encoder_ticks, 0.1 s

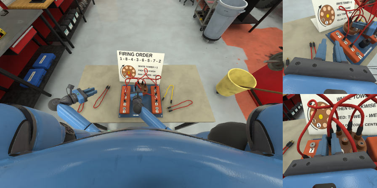R joints -47 -5 99 122 45 63, 507 50 136, 94 13 -33, 14 -99 0, 14. L joints 53 -1 115 68 -105 109, 431 349 224, 66 -61 -44, -68 -73 0, 23. Torso joints 806. Base. Head 0 63. Camera 92 -1 832, 45 0 -89, 0 -100 0
1510,1988,3175,3438,2562,2769,14,2649,2041,3351,2817,852,3293,23,806,0,0,2048,2048,2765

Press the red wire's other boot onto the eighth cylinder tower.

1512,1990,3162,3439,2557,2773,0,2647,2043,3349,2816,853,3294,23,806,0,0,2048,2048,2764
